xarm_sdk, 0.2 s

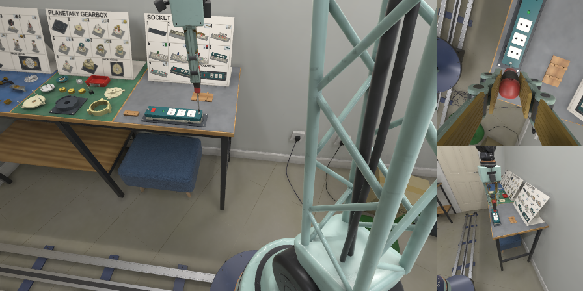R 675 62 222, 0 0 -100, 97 -25 0, 31. Base. Camera 53 186 590, 61 -20 -77, -32 -95 0
arm.set_servo_cartesian([675.0, 62.0, 222.1, -179.9, 0.2, 75.4])
arm.set_gripper_position(148)
base.move(0.0, 0.0, 0.0)

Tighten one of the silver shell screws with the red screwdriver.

arm.set_servo_cartesian([674.7, 61.0, 222.3, -179.9, 0.1, 95.6])
arm.set_gripper_position(105)
base.move(0.1, 0.1, 0.0)
